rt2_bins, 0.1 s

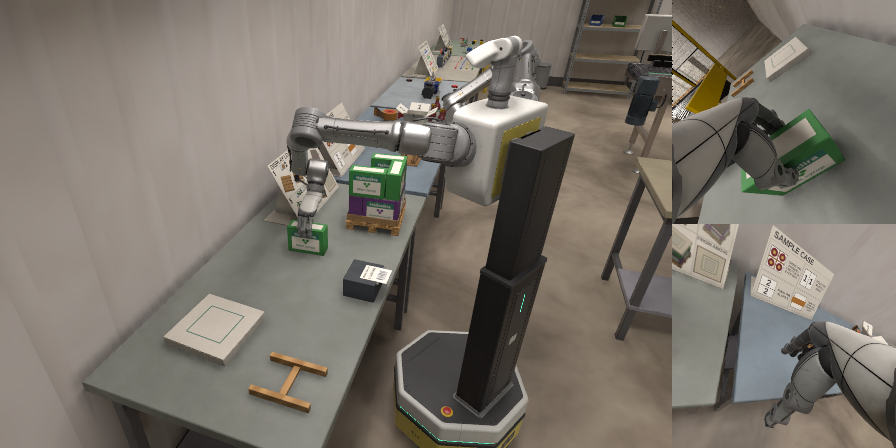R 541 -352 194, 0 0 -100, 100 0 0, 95, tips 9 -6 134, 24 103 137, 7 108 135, -11 108 132. L 520 404 91, 0 0 -100, 55 -84 0, 52, tips 13 -16 134, 25 -84 135, 7 -85 135, -11 -85 131. Base. Camera -652 1268 986, 65 -56 -51, -66 -76 0

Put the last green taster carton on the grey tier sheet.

0 128 128 128 128 128 128 19 128 128 128 128 128 128 128 128 128 128 128 128 128 128 136 128 128 128 165 128 126 127 128 130 127 128 130 128 128 128 128 128 128 128
